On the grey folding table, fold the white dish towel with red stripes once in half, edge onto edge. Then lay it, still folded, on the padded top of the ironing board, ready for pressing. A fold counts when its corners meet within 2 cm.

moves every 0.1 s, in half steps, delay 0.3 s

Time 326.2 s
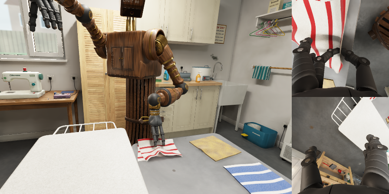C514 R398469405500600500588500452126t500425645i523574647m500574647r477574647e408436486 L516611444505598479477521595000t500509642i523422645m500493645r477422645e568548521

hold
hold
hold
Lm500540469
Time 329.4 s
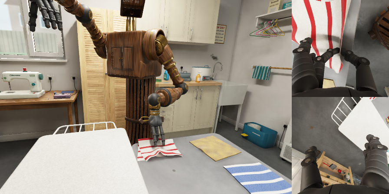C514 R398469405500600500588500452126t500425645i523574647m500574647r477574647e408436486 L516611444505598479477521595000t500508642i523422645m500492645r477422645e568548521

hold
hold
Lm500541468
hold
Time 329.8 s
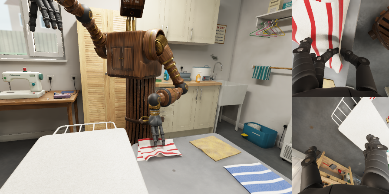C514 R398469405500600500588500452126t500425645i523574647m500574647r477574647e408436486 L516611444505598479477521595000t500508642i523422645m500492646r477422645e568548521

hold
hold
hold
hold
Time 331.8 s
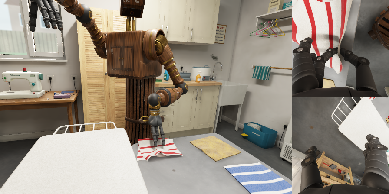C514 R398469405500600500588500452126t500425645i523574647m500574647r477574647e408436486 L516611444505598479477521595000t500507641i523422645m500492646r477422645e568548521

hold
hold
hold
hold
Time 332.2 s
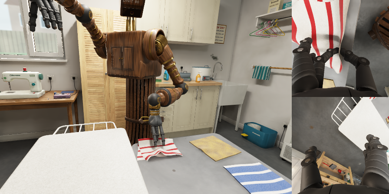C514 R398469405500600500588500452126t500425645i523574647m500574647r477574647e408436486 L516611444505598479477521595000t500507641i523422645m500492646r477422645e568548521

hold
hold
hold
hold
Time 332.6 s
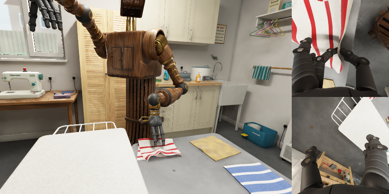C514 R398469405500600500588500452126t500425645i523574647m500574647r477574647e408436486 L516611444505598479477521595000t500507641i523422645m500492646r477422645e568548521

hold
hold
hold
hold
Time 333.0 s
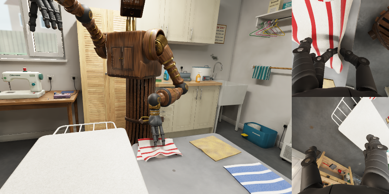C514 R398469405500600500588500452126t500425645i523574647m500574647r477574647e408436486 L516611444505598479477521595000t500507641i523422645m500492646r477422645e568548521

hold
hold
hold
hold
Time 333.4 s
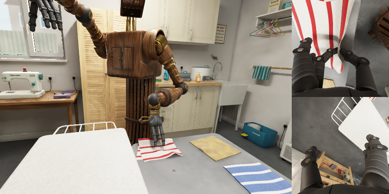C514 R398469405500600500588500452126t500425645i523574647m500574647r477574647e408436486 L516611444505598479477521595000t500507641i523422645m500492646r477422645e568548521

hold
hold
hold
hold
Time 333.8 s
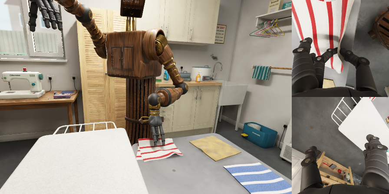C514 R398469405500600500588500452126t500425645i523574647m500574647r477574647e408436486 L516611444505598479477521595000t500507641i523422645m500492646r477422645e568548521

hold
hold
hold
L500500502
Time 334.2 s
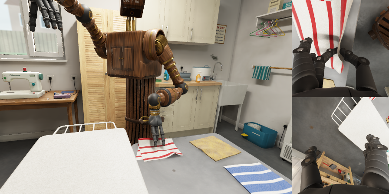C514 R398469405500600500588500452126t500425645i523574647m500574647r477574647e408436486 L516611444505598479477521595000t500507641i523422645m500492646r477422645e568548521

L497500510498498502500
L496500518
L495500520496500499500
L495502522
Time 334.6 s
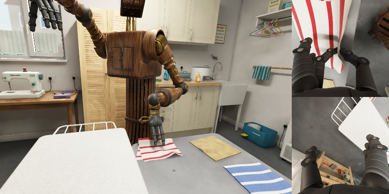C514 R398469405500600500588500452126t500425645i523574647m500574647r477574647e408436486 L516611444505598479477521595000t500507641i523422645m500492646r477422645e568548522

L495502520498500500500
L496500516
hold
hold
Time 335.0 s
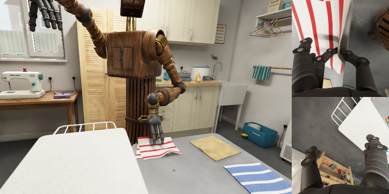C514 R398469405500600500588500452126t500425645i523574647m500574647r477574647e408436486 L515611448505597477477523594000t500507641i523422645m500492646r477422645e566548527

hold
L500500502
hold
hold
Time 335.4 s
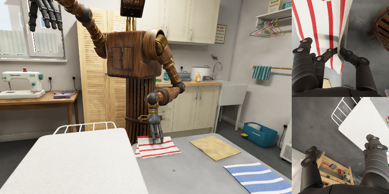C514 R398469405500600500588500452126t500425645i523574647m500574647r477574647e408436486 L515611450505597477477524594000t500507641i523422645m500492646r477422645e565548530

hold
hold
hold
hold
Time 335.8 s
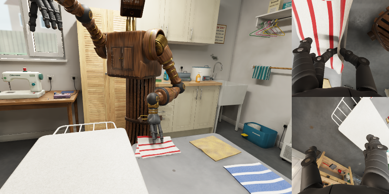C514 R398469405500600500588500452126t500425645i523574647m500574647r477574647e408436486 L515611450505597477477524594000t500507641i523422645m500492646r477422645e565548530

hold
hold
hold
hold
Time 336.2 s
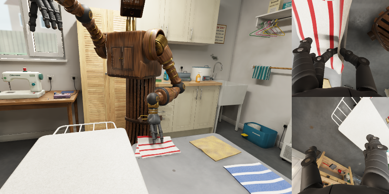C514 R398469405500600500588500452126t500425645i523574647m500574647r477574647e408436486 L515611450505597477477524594000t500507641i523422645m500492646r477422645e565548530

hold
hold
hold
hold
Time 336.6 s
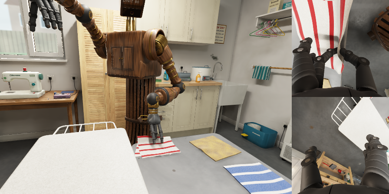C514 R398469405500600500588500452126t500425645i523574647m500574647r477574647e408436486 L515611450505597477477524594000t500507641i523422645m500492646r477422645e565548530

hold
hold
hold
hold
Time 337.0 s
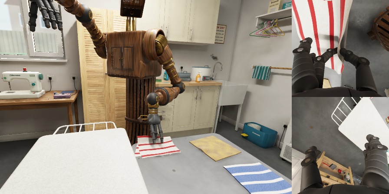C514 R398469405500600500588500452126t500425645i523574647m500574647r477574647e408436486 L515611450505597477477524594000t500507641i523422645m500492646r477422645e565548530

hold
hold
hold
hold
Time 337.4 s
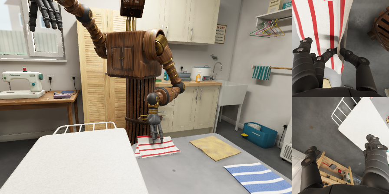C514 R398469405500600500588500452126t500425645i523574647m500574647r477574647e408436486 L515611450505597477477524594000t500507641i523422645m500492646r477422645e565548530

hold
hold
hold
hold
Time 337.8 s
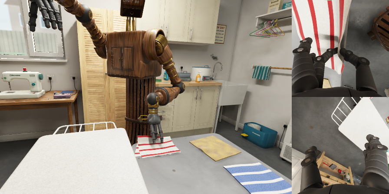C514 R398469405500600500588500452126t500425645i523574647m500574647r477574647e408436486 L515611450505597477477524594000t500507641i523422645m500492646r477422645e565548530

hold
hold
hold
hold
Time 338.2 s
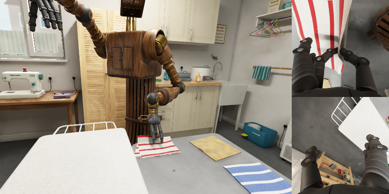C514 R398469405500600500588500452126t500425645i523574647m500574647r477574647e408436486 L515611450505597477477524594000t500507641i523422645m500492646r477422645e565548530

hold
hold
hold
hold
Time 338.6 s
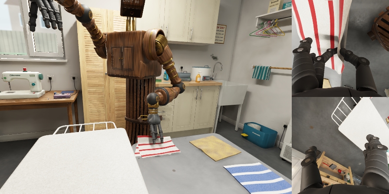C514 R398469405500600500588500452126t500425645i523574647m500574647r477574647e408436486 L515611450505597477477524594000t500507641i523422645m500492646r477422645e565548530

hold
hold
hold
hold
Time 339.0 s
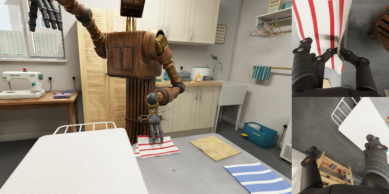C514 R398469405500600500588500452126t500425645i523574647m500574647r477574647e408436486 L515611450505597477477524594000t500507641i523422645m500492646r477422645e565548530

hold
hold
hold
hold
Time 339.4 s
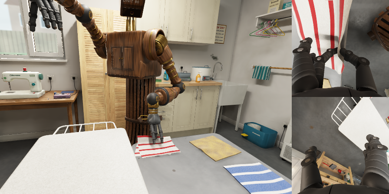C514 R398469405500600500588500452126t500425645i523574647m500574647r477574647e408436486 L515611450505597477477524594000t500507641i523422645m500492646r477422645e565548530

hold
hold
hold
hold
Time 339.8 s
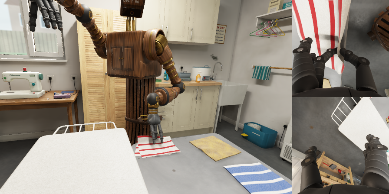C514 R398469405500600500588500452126t500425645i523574647m500574647r477574647e408436486 L515611450505597477477524594000t500507641i523422645m500492646r477422645e565548530

hold
hold
hold
hold
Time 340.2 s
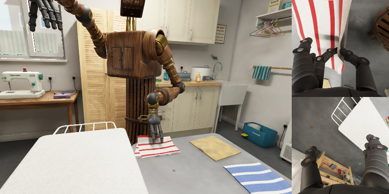C514 R398469405500600500588500452126t500425645i523574647m500574647r477574647e408436486 L515611450505597477477524594000t500507641i523422645m500492646r477422645e565548530

hold
hold
hold
hold
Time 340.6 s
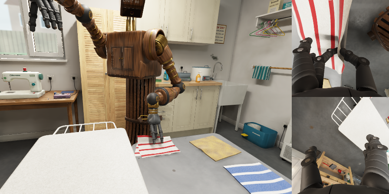C514 R398469405500600500588500452126t500425645i523574647m500574647r477574647e408436486 L515611450505597477477524594000t500507641i523422645m500492646r477422645e565548530

hold
hold
hold
hold
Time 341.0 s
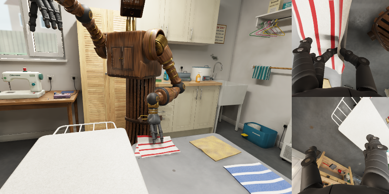C514 R398469405500600500588500452126t500425645i523574647m500574647r477574647e408436486 L515611450505597477477524594000t500507641i523422645m500492646r477422645e565548530

hold
hold
Lt500477486i500499499m500540469r500499500
Lt500488494i500492496m500527483r500492496
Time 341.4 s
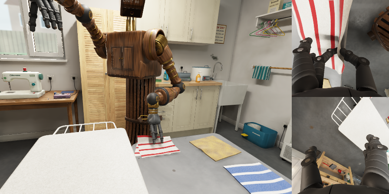C514 R398469405500600500588500452126t500425645i523574647m500574647r477574647e408436486 L515611450505597477477524594000t500507641i523422645m500492646r477422645e565548530

Lt500506501i500481489m500502496r500483491
Lt500517503i500482488m500486500r500482489
Lt500519503i500484488m500484500r500487491
Lt500515503m500485502
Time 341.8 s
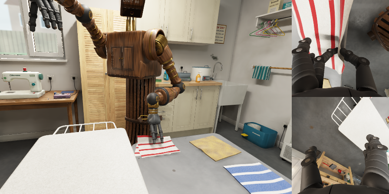C514 R398469405500600500588500452126t500425645i523574647m500574647r477574647e408436486 L515611450505597477477524594000t500507642i523417643m500491646r477418643e565548530

Lt500507501i500492493m500494501r500496496
Lt500502501i500496496
Li500496497r500496497
hold
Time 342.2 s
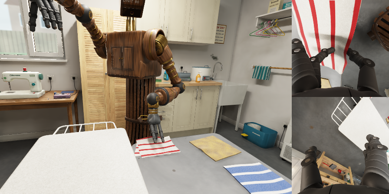C514 R398469405500600500588500452126t500425645i523574647m500574647r477574647e408436486 L515611450505597477477524594029t500524645i523401633m500477646r477404635e565548530

Lr500496497
Li500499499r500496496
Lr500496496
hold
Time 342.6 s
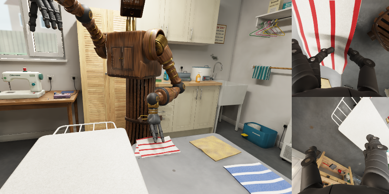C514 R398469405500600500588500452126t500425645i523574647m500574647r477574647e408436486 L515611450505597477477524594031t500525645i523398630m500477646r477402633e565548530

hold
L500478500504500501500
L502458498508502501500
L509450489510508501500
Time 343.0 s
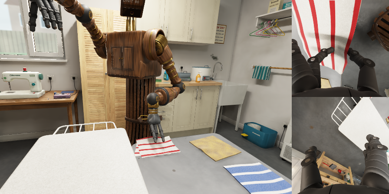C514 R398469405500600500588500452126t500425645i523574647m500574647r477574647e408436486 L515611450505597477477524594031t500525645i523397629m500477646r477398629e565548530

L514454482512516500500
L517464478512524500500
L519474476512532500500
L521478474512536500500
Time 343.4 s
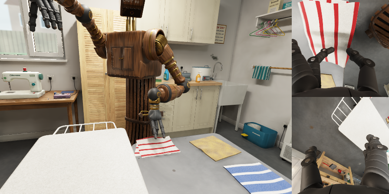C514 R398469405500600500588500452126t500425645i523574647m500574647r477574647e408436486 L516602449504598482481518596031t500525645i523397629m500477646r477398629e572545522

L522480473510536499500
L522480471510534499500
L522480471510534499500
L524482469510536499500
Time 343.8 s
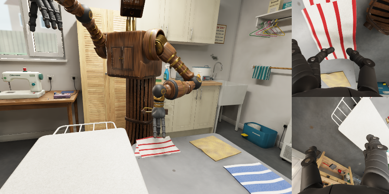C514 R398469405500600500588500452126t500425645i523574647m500574647r477574647e408436486 L520597443501600490505510599031t500525645i523397629m500477646r477398629e585534504

L522484469510536499500
L522488473506536499500
L519492474502536500500
L519496476500536500500
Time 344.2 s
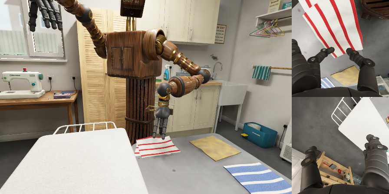C514 R398469405500600500588500452126t500425645i523574647m500574647r477574647e408436486 L526593437500600498531502595031t500525645i523397629m500477646r477398629e593521490

L519498476500538500500
L521498474500538500500
L521498474500536500500
L519500474500536500500
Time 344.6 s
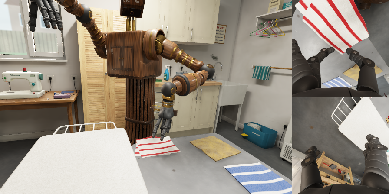C514 R398469405500600500588500452126t500425645i523574647m500574647r477574647e408436486 L530592431500600500556500583031t500525645i523397629m500477646r477398629e595513483

L519500474500536500500
L519498474500536500500
L521498474500536500500
L519500476500536500500
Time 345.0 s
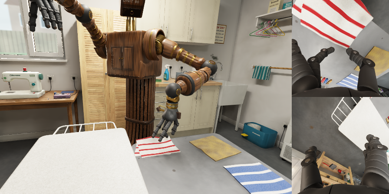C514 R398469405500600500588500452126t500425645i523574647m500574647r477574647e408436486 L534592426500600500577500563031t500525645i523397629m500477646r477398629e596507479

L519500478498534500500
L516498482498528500500
L512498487500520500500
L505500493500510500500
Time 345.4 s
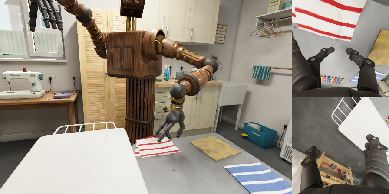C514 R398469405500600500588500452126t500425645i523574647m500574647r477574647e408436486 L539592420500600500592500540031t500525645i523397629m500477646r477398629e597504477

L502500498
hold
hold
hold
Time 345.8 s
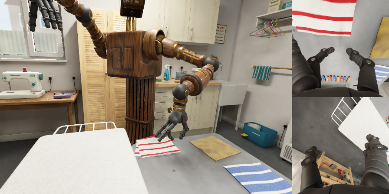C514 R398469405500600500588500452126t500425645i523574647m500574647r477574647e408436486 L541591418500600500596500528031t500525645i523397629m500477646r477398629e597503475

hold
L484508498500502498500t500508499m500492500
L468516498501502496500t500514499m500486500
L456520496501502494500t500512500m500488500
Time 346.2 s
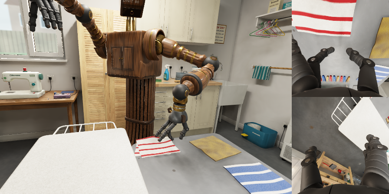C514 R398469405500600500588500452126t500425645i523574647m500574647r477574647e408436486 L541591418500600500596500528031t500525645i523397629m500477646r477398629e597502475

L450524496501502492500t500508500
L442528497503504492500
L438530496503504492500
L438532496501504490500
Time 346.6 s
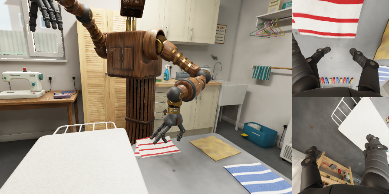C514 R398469405500600500588500452126t500425645i523574647m500574647r477574647e408436486 L534595417503600500596497527053t500536645i523397629m500465646r477398629e589521481

L444538497
L454542496501502496500
L470540496
L484532498
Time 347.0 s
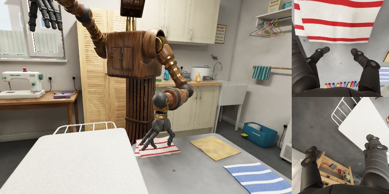C514 R398469405500600500588500452126t500425645i523574647m500574647r477574647e408436486 L521602416509600502597491524057t500538645i523397629m500464646r477398629e566545485

L494518499
hold
hold
hold
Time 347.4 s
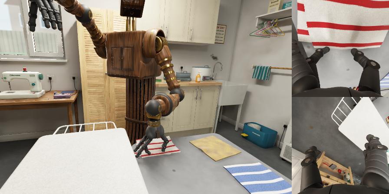C514 R398469405500600500588500452126t500425645i523574647m500574647r477574647e408436486 L515610415510599503597489523057t500538645i523397629m500464646r477398629e553553487

hold
L500502500
L500506502
L500508502500498500500
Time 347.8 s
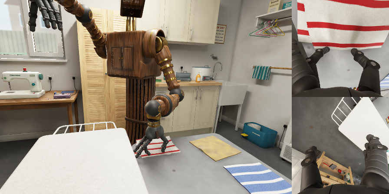C514 R398469405500600500588500452126t500425645i523574647m500574647r477574647e408436486 L515610415510599503597490523057t500538645i523397629m500464646r477398629e553553487

L502506502
L500504500
hold
hold
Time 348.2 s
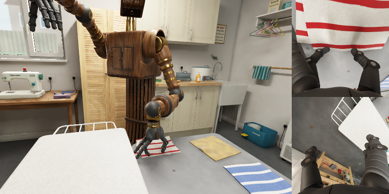C514 R398469405500600500588500452126t500425645i523574647m500574647r477574647e408436486 L515612415510599503597490524057t500538645i523397629m500464646r477398629e552554488

L502500500m500499501
hold
Lm500499501
hold
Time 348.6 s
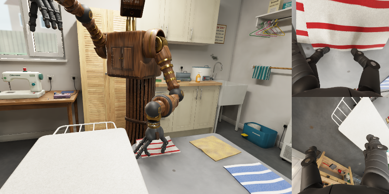C514 R398469405500600500588500452126t500425645i523574647m500574647r477574647e408436486 L515612415510599503597490524057t500538645i523397629m500464646r477398629e552553488

hold
L494502499m500498500
L486502498500500498500
L482502496
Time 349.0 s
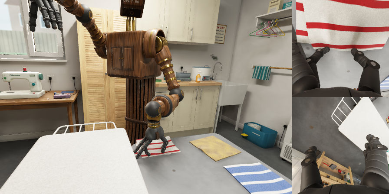C514 R398469405500600500588500452126t500425645i523574647m500574647r477574647e408436486 L515612415510599503597490524057t500538645i523397629m500464647r477398629e552553488

L480502495
L480502499
L480502501m500496501
L485502504
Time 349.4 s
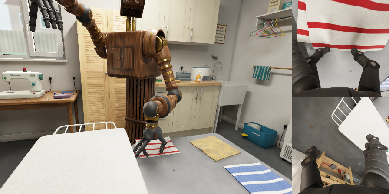C514 R398469405500600500588500452126t500425645i523574647m500574647r477574647e408436486 L512612414510599503597489524056t500538645i523397629m500464646r477398629e549555487

L491502505
L496502503m500496501
Lm500496501
hold
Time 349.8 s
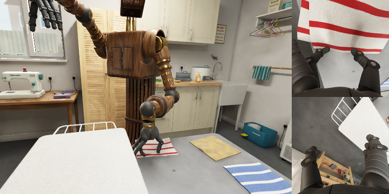C514 R398469405500600500588500452126t500425645i523574647m500574647r477574647e408436486 L509612414510599503597489524057t500538645i523397629m500464646r477398629e545556488

Lm500496501
hold
L500496500
L500490498
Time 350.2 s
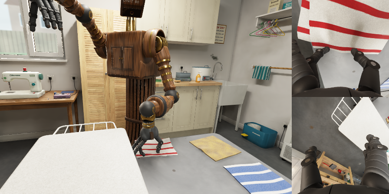C514 R398469405500600500588500452126t500425645i523574647m500574647r477574647e408436486 L509612415510599503597489524057t500538645i523397629m500463647r477398629e545556488

L505494493m500498500
L509500489m500502499
L507506493
L502508496
